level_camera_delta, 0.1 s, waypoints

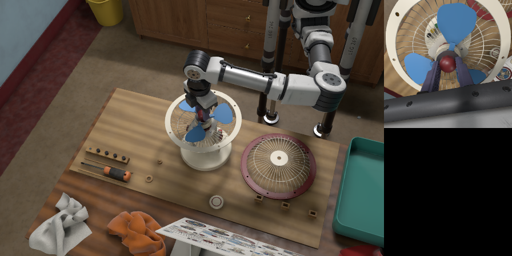R -55 1064 777, 1 100 0, 59 0 -81, 30. Base. Camera 1297, -7 83 56, 100 8 0

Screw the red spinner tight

R499500500501568500498 B500500500
